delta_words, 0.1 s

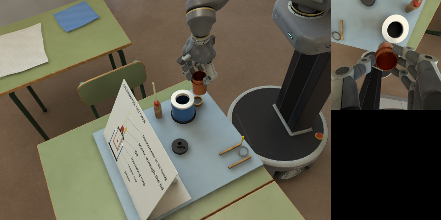R 58 830 764, -1 100 0, -63 0 78, 50, tips 0 -36 175, 30 23 177, 0 38 179, -30 24 177. Base. Camera 1827, -7 80 59, 100 8 0

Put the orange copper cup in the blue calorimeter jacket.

R left 45 up 2 near 9 ccw 2 close 14t500511497i500500500m500487497r500498500 B500500500
